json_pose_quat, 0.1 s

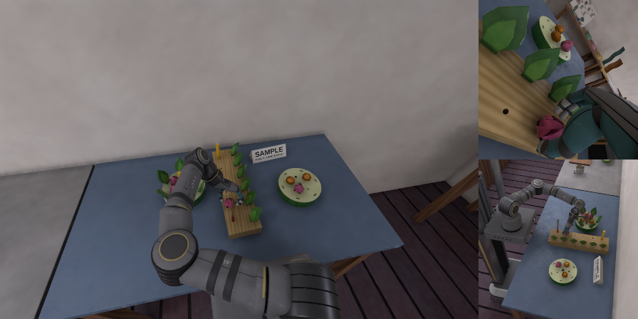R 425 82 70, -19 7 -98, -34 -94 0, 46, tips 12 10 104, 18 69 106, 3 69 105. Base. Camera 17 142 743, 66 -15 -73, -23 -97 0
{"arm": {"position": [0.425, 0.082, 0.070], "rotation": [0.020, -0.979, 0.174, 0.100], "gripper": 0.046, "thumb": [0.012, 0.010, 0.104], "index": [0.018, 0.069, 0.106], "middle": [0.003, 0.069, 0.105]}, "base": [0.000, 0.000, 0.000]}

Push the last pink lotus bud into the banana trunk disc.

{"arm": {"position": [0.425, 0.082, 0.064], "rotation": [0.020, -0.980, 0.174, 0.099], "thumb": [0.013, 0.010, 0.104]}}
